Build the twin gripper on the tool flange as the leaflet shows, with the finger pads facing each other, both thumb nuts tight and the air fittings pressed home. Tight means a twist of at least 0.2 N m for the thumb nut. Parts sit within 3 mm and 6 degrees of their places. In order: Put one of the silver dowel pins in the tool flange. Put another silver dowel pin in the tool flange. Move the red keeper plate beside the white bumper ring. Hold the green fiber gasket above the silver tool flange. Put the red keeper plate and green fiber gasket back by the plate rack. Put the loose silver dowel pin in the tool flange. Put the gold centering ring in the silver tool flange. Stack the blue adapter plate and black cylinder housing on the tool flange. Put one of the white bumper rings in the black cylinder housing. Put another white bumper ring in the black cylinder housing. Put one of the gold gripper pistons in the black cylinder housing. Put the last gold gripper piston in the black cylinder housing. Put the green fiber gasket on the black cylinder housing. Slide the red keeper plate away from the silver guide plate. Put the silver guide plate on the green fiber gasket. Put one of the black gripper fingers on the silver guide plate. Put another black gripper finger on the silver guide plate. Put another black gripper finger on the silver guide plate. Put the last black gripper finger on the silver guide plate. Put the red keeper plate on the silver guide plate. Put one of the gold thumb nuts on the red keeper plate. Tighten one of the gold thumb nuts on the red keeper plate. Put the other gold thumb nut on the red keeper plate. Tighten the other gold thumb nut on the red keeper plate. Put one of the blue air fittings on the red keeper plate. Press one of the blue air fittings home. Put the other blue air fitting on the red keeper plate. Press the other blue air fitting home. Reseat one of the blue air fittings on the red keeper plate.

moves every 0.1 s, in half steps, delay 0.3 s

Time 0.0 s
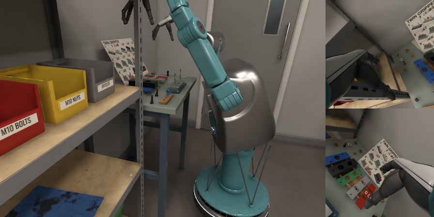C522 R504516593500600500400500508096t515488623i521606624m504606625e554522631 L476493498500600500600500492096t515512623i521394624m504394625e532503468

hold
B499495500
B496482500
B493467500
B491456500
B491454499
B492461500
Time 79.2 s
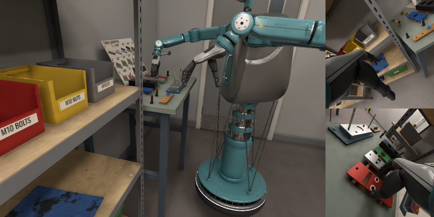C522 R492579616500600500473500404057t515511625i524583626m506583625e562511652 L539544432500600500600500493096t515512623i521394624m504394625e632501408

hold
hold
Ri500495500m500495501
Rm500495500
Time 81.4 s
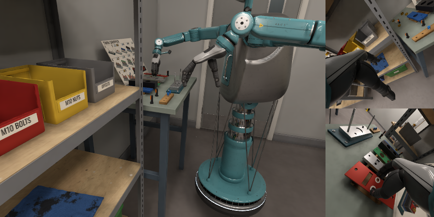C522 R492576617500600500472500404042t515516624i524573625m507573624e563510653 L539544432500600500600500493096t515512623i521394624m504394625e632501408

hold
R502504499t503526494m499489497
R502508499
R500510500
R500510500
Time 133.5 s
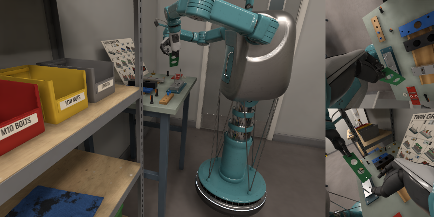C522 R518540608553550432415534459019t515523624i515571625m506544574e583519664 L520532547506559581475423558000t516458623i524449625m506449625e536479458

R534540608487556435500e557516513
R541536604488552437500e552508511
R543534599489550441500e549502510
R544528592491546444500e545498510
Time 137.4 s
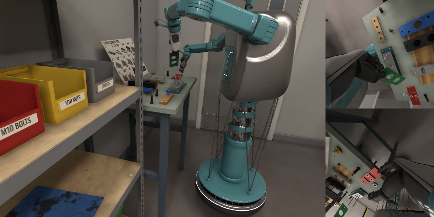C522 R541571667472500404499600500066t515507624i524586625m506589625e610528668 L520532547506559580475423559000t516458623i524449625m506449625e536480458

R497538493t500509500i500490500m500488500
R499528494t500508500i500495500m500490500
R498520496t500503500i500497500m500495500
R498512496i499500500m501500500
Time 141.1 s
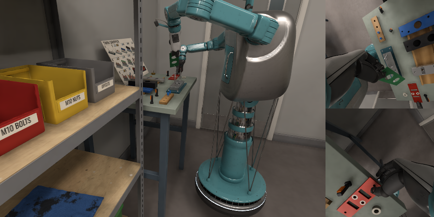C522 R533587655476548415513588546036t515521625i524573626m506573626e612526669 L520532547506559580475423559000t516458624i525449625m506449625e536480458

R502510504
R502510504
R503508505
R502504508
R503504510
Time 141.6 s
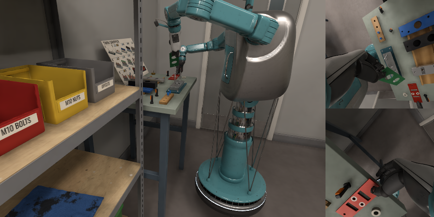C522 R534589656477548415513588546036t515521625i524573626m506573626e612527669 L520532547506559580475423559000t516458624i525449625m506449625e536480458

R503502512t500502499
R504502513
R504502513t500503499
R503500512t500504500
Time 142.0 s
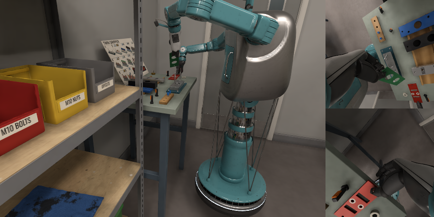C522 R534590658477548415513588546038t515519625i524573626m506573626e611528668 L520532547506559581475423558000t516458624i525449625m506449625e536480458

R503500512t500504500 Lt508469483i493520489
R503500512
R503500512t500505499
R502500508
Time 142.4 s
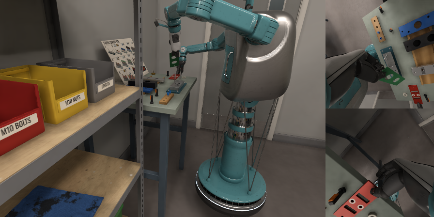C522 R535590661476548415513588546038t515519625i524573626m506573626e611527669 L520532547506559581475423558000t516458624i525449625m506449625e536480458

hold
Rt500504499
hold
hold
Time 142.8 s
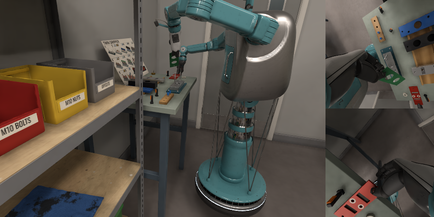C522 R535590662476548415513588546037t515520624i524573626m506573626e611527669 L520532547506559581475423558000t516458624i524449625m506449625e536480458

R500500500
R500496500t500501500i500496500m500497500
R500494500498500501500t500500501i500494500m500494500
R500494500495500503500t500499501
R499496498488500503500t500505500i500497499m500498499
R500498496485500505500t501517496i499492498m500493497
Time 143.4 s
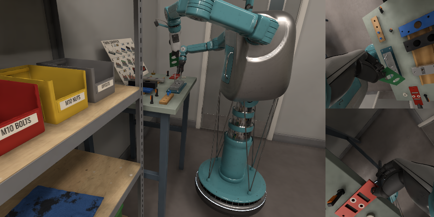C522 R535589662476548415513588546035t515521624i524571626m506571626e611527669 L520532547506559581475423559000t516458624i524449625m506449625e536480458

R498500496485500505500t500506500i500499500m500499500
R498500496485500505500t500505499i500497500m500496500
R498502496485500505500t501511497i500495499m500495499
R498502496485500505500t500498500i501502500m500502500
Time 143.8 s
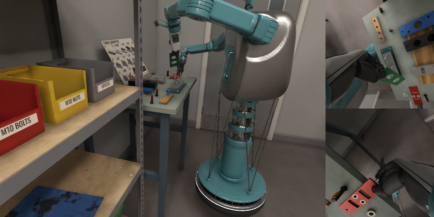C522 R535588662475539411510592538020t515529623i523564625m506565624e611528668 L520532547506559581475423559000t516458624i524449625m506449625e536480458

R500500496484500503500t500497501
R500502496484500503500t499494502
R498500496484500503500t500497501m500502501
R498500496485500505500t500499500
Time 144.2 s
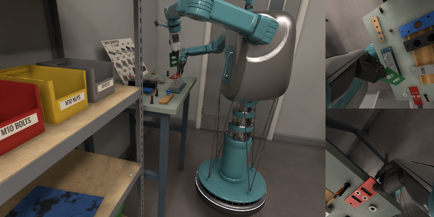C522 R535588661474528408507596527017t515531623i524562625m506563624e610531667 L520532547506559581475423558000t516458624i524449625m506449625e536480458

R498502496485500505500
R498502496485500505500t500501500
R498502496484500503500
R497500495484500503500
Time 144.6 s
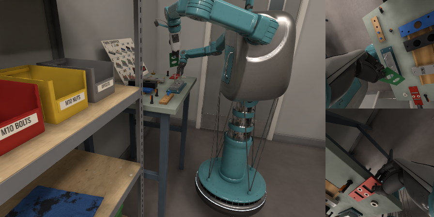C522 R535587660473516405504599515024t515527624i524566625m507567625e607535665 L520532547506559580475423559000t516458624i524449625m506449625e536480458

R500500496487500504500
R500500496491500504500
hold
hold
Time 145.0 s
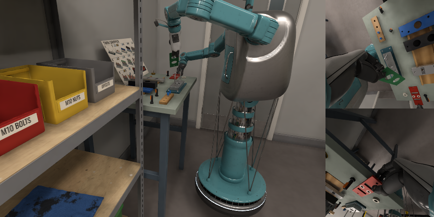C522 R534587659473503404501600503024t515528624i524566625m507567625e603538662 L520532547506559580475423559000t516458624i524449625m506449625e536480458

hold
R501500502
R500500504t500503500i500498500m500497500
R500500504t500505500i500496500m500495500
Rm500495500
Rt500505500i500496500m500495500
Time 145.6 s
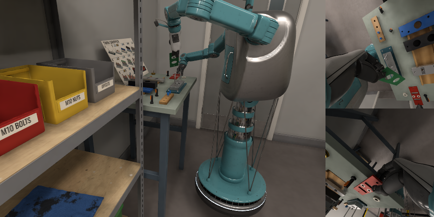C522 R534587658473500404500600500024t515528624i524566625m507567625e602538662 L520532547506559580475423559000t516458624i524449625m506449625e536480458

Rt500504500i500496500m500495500
Rt500504500i500496500m500495500
Rt500504500i500495500m500495500
Rt500504500i500495500m500495500
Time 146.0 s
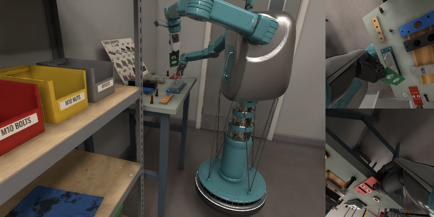C522 R534587659473500404500600500014t515532624i524562625m506561625e602538662 L520532547506559580475423559000t516458624i524449625m506449625e536480458

Rt499500500i499495500m500494500
Rt500499500i499495500
Rt500502499m500498499
Rt501516495i499495498m499494496
